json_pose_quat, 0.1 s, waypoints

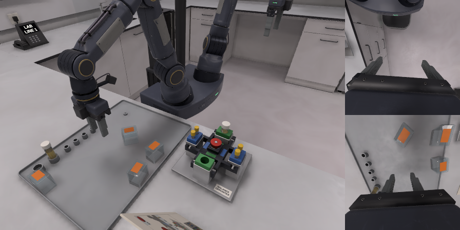R 92 -600 1040, 0 0 -100, 100 8 0, 42. L 355 125 1226, 0 0 -100, 0 100 0, 110. Base. Camera 584 -817 1471, -50 60 -62, 78 63 -2
{"right": {"position": [0.092, -0.600, 1.040], "rotation": [0.000, 0.677, 0.736, 0.000], "gripper": 0.042}, "left": {"position": [0.355, 0.125, 1.226], "rotation": [0.001, 0.000, -1.000, 0.000], "gripper": 0.110}, "base": [0.000, 0.000, 0.000]}

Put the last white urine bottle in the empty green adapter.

{"right": {"position": [0.039, -0.649, 1.029], "rotation": [0.001, 0.676, 0.737, 0.001]}, "left": {"position": [0.356, 0.125, 1.226]}}
